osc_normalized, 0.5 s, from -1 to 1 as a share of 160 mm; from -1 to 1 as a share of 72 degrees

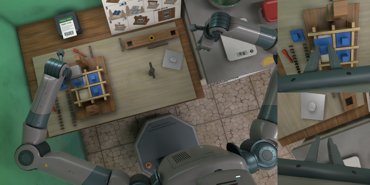R 594 -241 165, 0 0 -100, 85 -53 0, 24. L 610 408 150, -1 0 -100, -2 -100 0, 23. Base. Camera 358 157 1199, 9 -3 -100, -29 -96 0

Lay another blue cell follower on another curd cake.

[0.000, 0.000, 0.000, 0.000, 0.000, 0.000, 0.62, 0.006, -0.013, -0.087, 0.000, 0.000, -0.004, 1.00, 0.000, 0.000, 0.000]
